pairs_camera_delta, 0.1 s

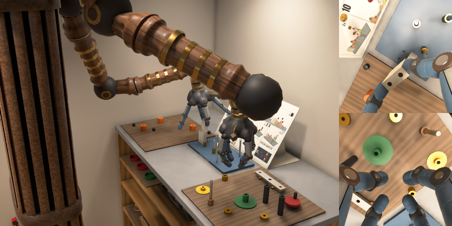R 246 176 1378, 1 93 36, -45 -32 83, 40, tips 0 -30 179, 30 0 179, 0 30 179, -30 0 179. L 175 36 1827, 22 87 44, 19 40 -89, 38, tips 0 30 178, 127 0 172, 0 -28 178, -129 0 171. Base. Camera 826, -1 -93 -36

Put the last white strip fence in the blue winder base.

R: position x=+0 y=+0 z=+0 grip=-1 thumb thumb_x=+0 thumb_y=+0 thumb_z=+0 index index_x=+0 index_y=+0 index_z=+0 middle middle_x=+0 middle_y=+0 middle_z=+0 ring ring_x=+0 ring_y=+0 ring_z=+0 | L: position x=+7 y=+5 z=+2 rotation rx=-1.0 ry=-6.9 rz=-5.6 grip=-15 thumb thumb_x=+0 thumb_y=-18 thumb_z=-9 index index_x=+2 index_y=+0 index_z=-1 middle middle_x=+0 middle_y=+24 middle_z=-13 ring ring_x=-1 ring_y=+0 ring_z=+0 | base forward=+0 left=+0 turn_left=+0.0
